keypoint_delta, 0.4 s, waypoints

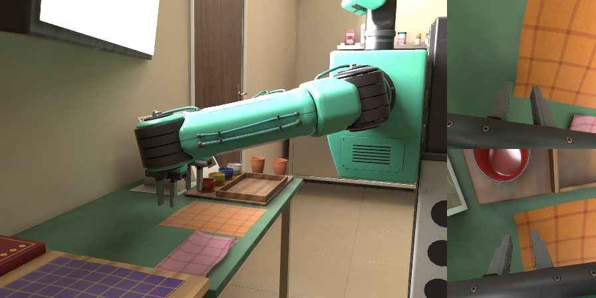R -94 366 1373, 0 100 0, 93 0 -36, 28. L -158 366 1203, 0 100 1, 93 1 -37, 28. Base. Camera 423, 0 17 98, 100 -1 0

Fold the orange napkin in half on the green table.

R499544496501501500501500501 L497544492502499500501500498 B500500500
